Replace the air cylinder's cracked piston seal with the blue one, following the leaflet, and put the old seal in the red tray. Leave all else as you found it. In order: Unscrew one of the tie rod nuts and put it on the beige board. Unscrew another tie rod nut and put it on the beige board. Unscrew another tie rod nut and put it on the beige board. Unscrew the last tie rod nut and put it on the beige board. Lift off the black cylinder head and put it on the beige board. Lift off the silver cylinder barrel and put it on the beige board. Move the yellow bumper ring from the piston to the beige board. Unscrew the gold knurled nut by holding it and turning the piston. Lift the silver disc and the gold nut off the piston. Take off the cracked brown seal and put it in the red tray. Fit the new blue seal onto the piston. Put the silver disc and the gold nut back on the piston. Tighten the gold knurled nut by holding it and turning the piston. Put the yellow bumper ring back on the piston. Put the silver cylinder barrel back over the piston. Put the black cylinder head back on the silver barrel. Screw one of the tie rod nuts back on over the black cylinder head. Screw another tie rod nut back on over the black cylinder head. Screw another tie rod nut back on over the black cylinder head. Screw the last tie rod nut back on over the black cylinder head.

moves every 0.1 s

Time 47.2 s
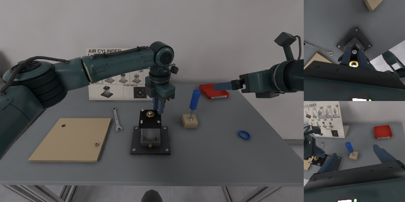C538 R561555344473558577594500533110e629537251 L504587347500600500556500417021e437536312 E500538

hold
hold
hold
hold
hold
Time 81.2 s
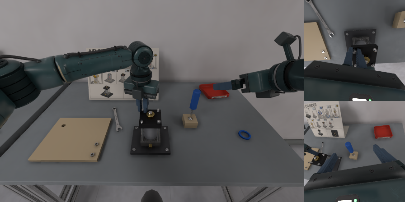C538 R561555344473558577594500533110e629537251 L489586347499600501598501480012e423535310 E500538

L501499499500440499500
L501499499500440500500e501497500
L501499499499441500500
L501500499500440499500e500496500
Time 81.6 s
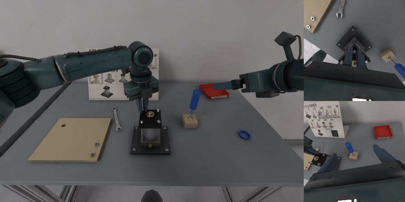C538 R561555344473558577594500533110e629537251 L488587346499600500580500560012e423535310 E500538

L500500499500440499500
L500500499500441500500
L500500499499441500500e501497500
L500500499499440500500
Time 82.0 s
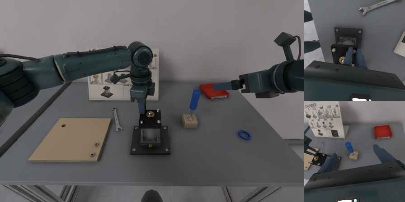C538 R561555344473558577594500533110e629537251 L488587346500600500507500600012e423534310 E500538

L500500499500440500500
L500500499500441500500e501496500
L500500499500441500500
L500500499500440500500
